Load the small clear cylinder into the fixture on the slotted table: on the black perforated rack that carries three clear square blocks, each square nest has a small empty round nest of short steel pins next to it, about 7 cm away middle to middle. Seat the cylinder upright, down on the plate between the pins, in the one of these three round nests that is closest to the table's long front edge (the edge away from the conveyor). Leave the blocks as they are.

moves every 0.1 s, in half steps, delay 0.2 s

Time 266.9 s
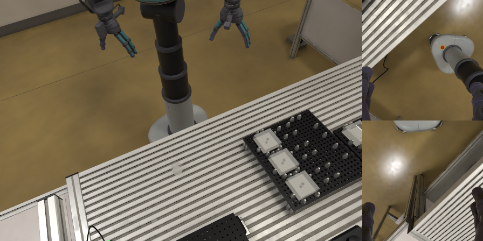C553 R450606391500600500593500464083t500450596i508549597m492549597e425540436 L527606393500600500407500536083t500550596i508451597m492451597e508523427

hold
R493500503 L495502492496494500500t500497501i500502501m500502501
R483500509 L484508479491486499500t500491503i500507502m500507502
R471500513 L474516466488482500500t500497500i500502500m500502500
R461498514 L465520453486480501500t500491502i500508502m500508502
R459498515 L458526442486478501500t500503498i500498499m500498499
R459500515 L451534434487478499500t500499500i500501500m500501500
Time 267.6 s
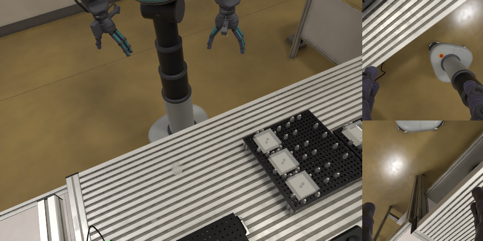C553 R444606393500600500593500464083t500450596i508549597m492549597e421538438 L521609386501600492403503525078t500544597i508455598m492455598e506525423

R464500514 L448540427485480498500t500488501i500510501m500510501
R472500511 L448542427484480500500t500501499i500499499m500499499
R484500507 L449544430486480501500t500501499i500500499m500500499
L450546431486480501500t500498500i500501500m500501500
R499500502 L450548431486480501500t500483500i500512501m500512501
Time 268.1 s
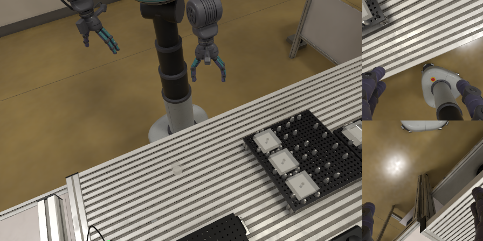C553 R436606396500600500593500464083t500450596i508549597m492549597e416537441 L508620367504598480400505505071t500541597i508458598m492458598e496536411

L450550431484480500500t500500499i500500499m500500499
L451552434485480498500t500502499i500498499m500498499
L453556437487478499500t500497499i500502500m500502500e461582475
L455558438486480501500t500503499i500498499m500498499e474582477
L459560440486480501500t500500499i500500499m500500499e478590482
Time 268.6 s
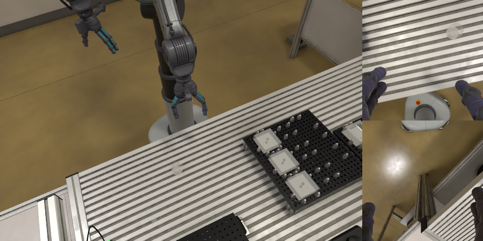C553 R436606397500600500593500464083t500450596i508549597m492549597e416536441 L495634349510594469401505485064t500537597i508461598m492461598e484556402

L464556451486480501500t500490499i500508500m500508500e485586486
L470548461484480500500t500501499i500499499m500499499e491576492
L478538471484478500500t500501499i500502499m500502499
R500498500 L485528482486478501500t500500499i500502500m500502500
L491516492488484500500t500491500i500508500m500508500
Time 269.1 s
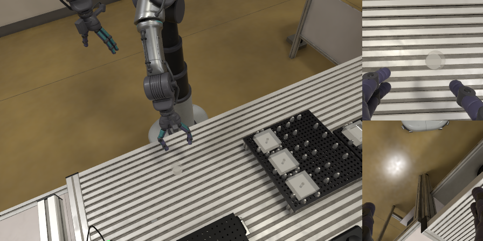C553 R436606396500600500593500464083t500450596i508549597m492549597e416537441 L486648336517590459406502466058t500533596i508464597m492464597e480578399

L497506498t500499500i500502500m500502500
Lt500504501i500498500m500498500
Lt500507500
Lt500503500i500499500m500499500
L500506496500502500500
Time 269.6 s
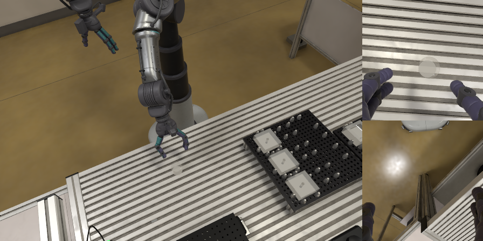C553 R436606396500600500593500464083t500450596i508549597m492549597e416537441 L485650335520587455409500460056t500534597i508466597m492466597e478582400

L500516488500508500500t500498500i500499500m500499500
L500526484500512500500t500497500i500502500m500502500
L501532479500512500500t500496500
L500536481500510500500t500492500i500505500m500505500
L500536488500510500500t500499500i500502500m500502500
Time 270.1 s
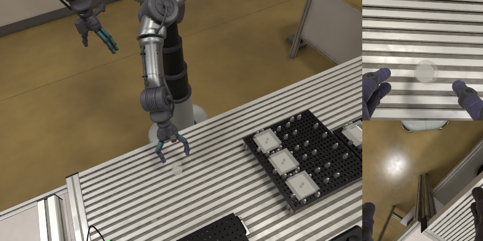C553 R436606396500600500593500464083t500450596i508549597m492549597e416537441 L485656332517587454406500466053t500532596i508467597m492467597e483588398

L499532495498512499500t500499500i500504500m500504500
L499528497498512499500t500500499i500505500m500505500
L501522498499512502500t500499500
L501514498499512502500t500498500i500505500m500505500
L500508500500508500500t500499500i500501500m500501500
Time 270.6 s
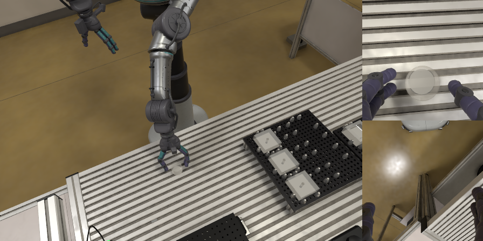C553 R436606396500600500593500464083t500450596i508549597m492549597e416537441 L485664330512587452403500476044t500528596i508473597m492473597e489597397

Lt500494499i500504499m500504499
Lt500499500i500501500m500501500
Lt500498500i500502500m500502500
Lt500494499i500506499m500506499
Lt500496500i500503500m500503500
L500500500t500495500i500505500m500505500
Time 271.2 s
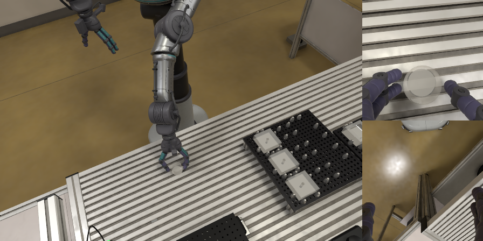C553 R436606396500600500593500464083t500450596i508549597m492549597e416537441 L485665330510587452402500479038t500525596i508476597m492476597e489598396

Lt500496501i500504501m500504501
Lt500496500i500505500m500505500
Lt500499500i500501500m500501500
Lt500495499i500504499m500503499
Lt500493498i500505498m500505498
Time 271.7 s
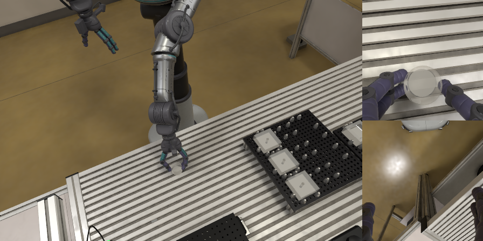C553 R436606396500600500593500464083t500450596i508549597m492549597e416537441 L485665330510587452402500479027t500520596i508481597m492482597e490598396

Lt500492498i500506499m500506499
Lt500492498i500506499m500506499
hold
hold
L502486501500498500500
L503470502500496500500
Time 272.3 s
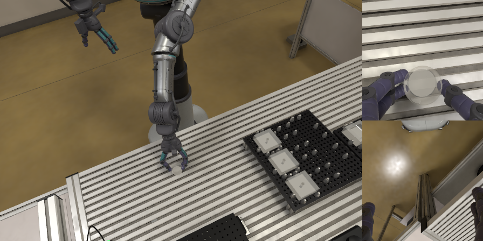C553 R436606396500600500593500464083t500450596i508549597m492549597e416537441 L485665330510587452402500479025t500519596i508482597m492482597e490598396

L510456503500496500500
L522446506500494500500
L546442513500494500500
L568442519500494500500
L582452523500496500500
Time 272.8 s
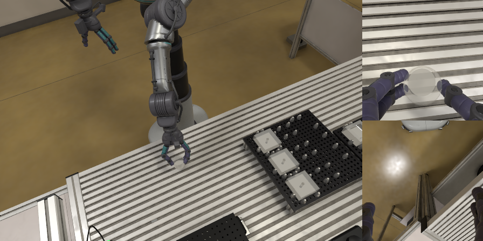C553 R436606396500600500593500464083t500450596i508549597m492549597e416537441 L490653331512587452403500475025t500519596i508482597m492482597e485582396

L590464525500496500500
L595474528501494498500
L596478529501494498500
L598484531500496500500
L599488529500496500500
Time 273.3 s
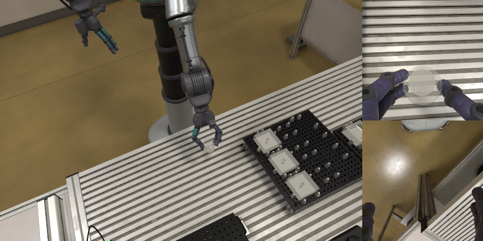C553 R436606396500600500593500464083t500450596i508549597m492549597e416537441 L514644338515587453404500471025t500519596i508482597m492482597e501563392

L599492529500494500500
L598496528500494500500
L598500528500494500500
L599502529500494500500
L595506528500494500500
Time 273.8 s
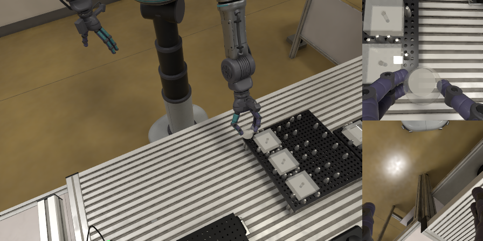C553 R436606396500600500593500464083t500450596i508549597m492549597e416537441 L540642345517587454406500466025t500519596i508482597m492482597e526557392

L587508526
L574510521500496500500
L561512518500494500500
L544510512501494498500
L530508508501494498500
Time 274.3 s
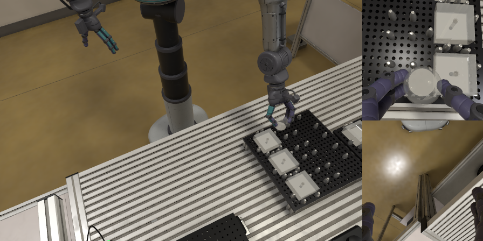C553 R436606396500600500593500464083t500450596i508549597m492549597e416537441 L562645351518587454408500462025t500519596i508482597m492482597e544560398

L516504505
L505502503
hold
hold
hold
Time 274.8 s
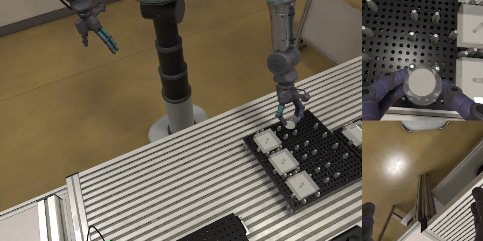C553 R436606396500600500593500464083t500450596i508549597m492549597e416537441 L566646353520587455409500459025t500519596i508482597m492482597e546561398

hold
L498500499
L498504496
L498508496
L499510497
L498510499
L500510500502500501500
L500508500
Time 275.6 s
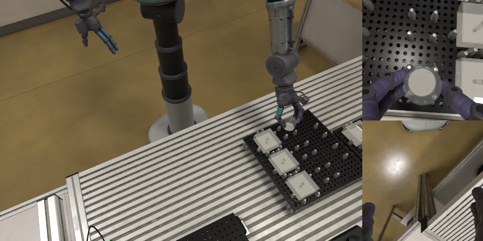C553 R436606396500600500593500464083t500450596i508549597m492549597e416537441 L566648352520587455409500459025t500519596i508482597m492482597e546563398

L500508500
L499510502
L500510500502500501500
L500510500
L500510500
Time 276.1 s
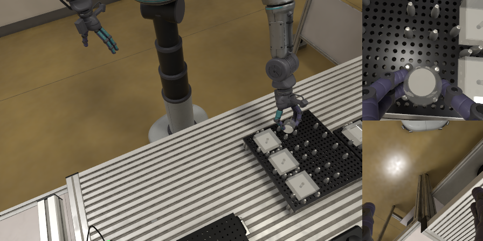C553 R436606396500600500593500464083t500450596i508549597m492549597e416537441 L566651352520588456409500459025t500519596i508482597m492482597e546566397

L499510502
L499510502
L500508500502500501500
L500506500
L500504500
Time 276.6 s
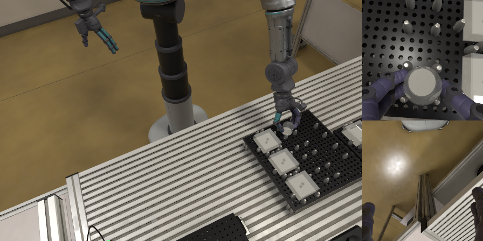C553 R436606396500600500593500464083t500450596i508549597m492549597e416537441 L565654352519588457409500459025t500519596i508482597m492482597e546568396

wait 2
Lt500496499i500503499m500503499
Lt500499500i500501500m500501500
Lt500501500i500499500m500499500
Lt500501500i500499500m500499500
Lt500501500i500499500m500499500
Lt500501500i500498500m500498500
Lt500503500i500497500m500496500
hold
Lt500502500
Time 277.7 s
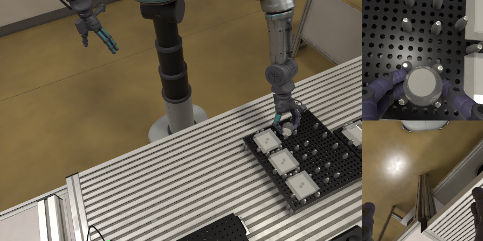C553 R436606396500600500593500464083t500450596i508549597m492549597e416537441 L566655352519588458409500459029t500521596i508480597m492480597e546569396

Lm500499500
L500494500t500503500i500497500m500497500
L500484500m500498500
L499472502t500503500i500497500m500497500
L499458502t500503500i500497500m500497500
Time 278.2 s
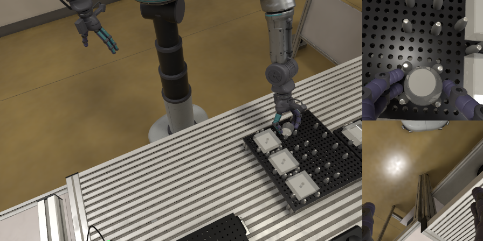C553 R436606396500600500593500464083t500450596i508549597m492549597e416537441 L566653352519588457409500459037t500525596i508476597m492476597e546568396

L498446503t500503500i500497500m500497500
L498436508t500504500i500496500m500496500
L496434511501500498500
L493436516t500505500i500495500m500495500
L490446520t500502500i500497500m500497500
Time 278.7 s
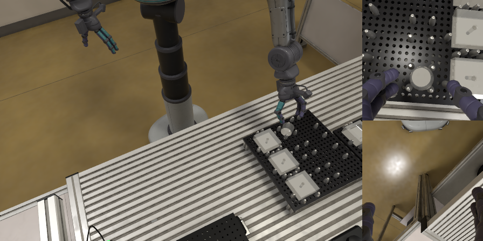C553 R436606396500600500593500464083t500450596i508549597m492549597e416537441 L565639353519588458409501460046t500529596i508472597m492472597e543555400

L493460519t500505500i500495500m500495500
L496476514
L496490507
hold
hold
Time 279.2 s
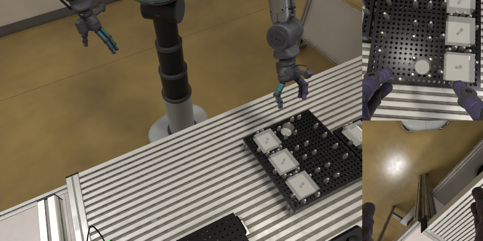C553 R436606396500600500593500464083t500450596i508549597m492549597e416537441 L563630357520589458409501459056t500534596i508467597m492467597e541546404

hold
hold
hold
hold
hold
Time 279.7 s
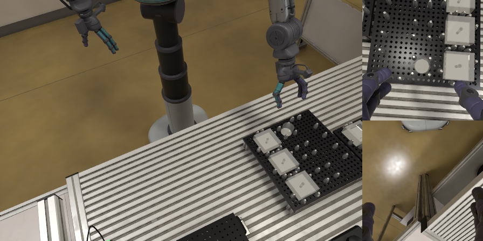C553 R436606396500600500593500464083t500450596i508549597m492549597e416537441 L563630357520589458409501460057t500535596i508467597m492466597e541546404

hold
hold
hold
